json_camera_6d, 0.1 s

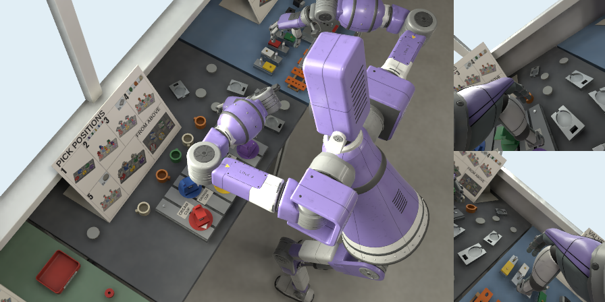R 203 -383 1826, -3 46 89, -93 -33 14, 63, tips 15 7 125, 23 86 125, 6 86 125, -10 40 66. L 30 -114 1765, -1 45 90, 90 40 -18, 78, tips 15 -1 125, 23 -93 126, 6 -93 126, -10 -41 66. Base. Camera 1623, 2 -46 -89
{"right": {"position": [0.203, -0.383, 1.826], "rotation": [-0.360, 0.823, -0.440, -0.933, -0.332, 0.142], "gripper": 0.063, "thumb": [0.015, 0.007, 0.125], "index": [0.023, 0.086, 0.125], "middle": [0.006, 0.086, 0.125], "ring": [-0.010, 0.040, 0.066]}, "left": {"position": [0.030, -0.114, 1.765], "rotation": [0.438, -0.802, 0.406, 0.899, 0.398, -0.184], "gripper": 0.078, "thumb": [0.015, -0.001, 0.125], "index": [0.023, -0.093, 0.126], "middle": [0.006, -0.093, 0.126], "ring": [-0.010, -0.041, 0.066]}, "base": [0.000, 0.000, 0.000]}

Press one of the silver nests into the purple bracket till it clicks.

{"right": {"position": [0.203, -0.383, 1.826], "rotation": [-0.359, 0.822, -0.441, -0.933, -0.332, 0.140], "gripper": 0.063, "thumb": [0.015, 0.008, 0.125], "index": [0.023, 0.086, 0.125], "middle": [0.006, 0.086, 0.125], "ring": [-0.010, 0.040, 0.066]}, "left": {"position": [0.060, -0.142, 1.794], "rotation": [0.300, -0.847, 0.439, 0.954, 0.278, -0.116], "gripper": 0.077, "thumb": [0.016, -0.001, 0.125], "index": [0.023, -0.093, 0.126], "middle": [0.006, -0.093, 0.126], "ring": [-0.010, -0.041, 0.066]}, "base": [0.000, 0.000, 0.000]}
